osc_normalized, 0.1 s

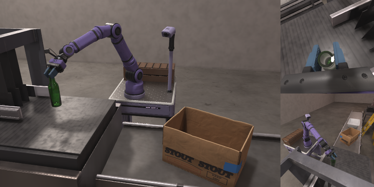R 955 -416 203, 81 -25 -53, -30 -95 0, 28. Camera 2121 341 654, -90 -17 -41, -18 98 -1

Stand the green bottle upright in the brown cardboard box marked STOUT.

[-0.002, 0.001, 0.040, 0.000, 0.000, 0.000, 0.99]
